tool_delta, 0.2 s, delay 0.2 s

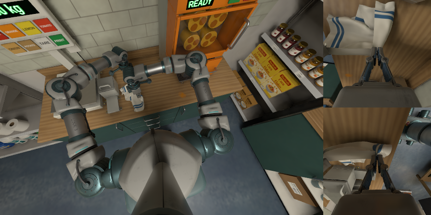R -160 666 346, -1 100 0, 43 0 -90, 3. L -229 666 479, 0 100 -2, -44 2 90, 3. Base. Head -16 69. Camera 808, 0 93 36, 100 0 0

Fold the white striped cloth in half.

R571500568500500500502 L429502569499499500497 B500500500
